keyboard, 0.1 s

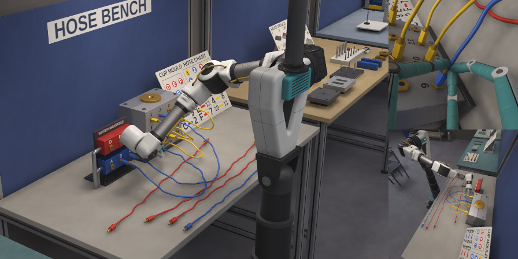R -135 1105 2307, 29 54 79, -33 83 -45, 1, tips 0 -12 198, -1 0 197, -7 2 196. Base. Camera 1159, 0 40 92, 100 0 0

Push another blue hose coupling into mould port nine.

> d1 r7 s10 z67 thumb 0 -6 4 index 6 4 7 middle -5 4 6
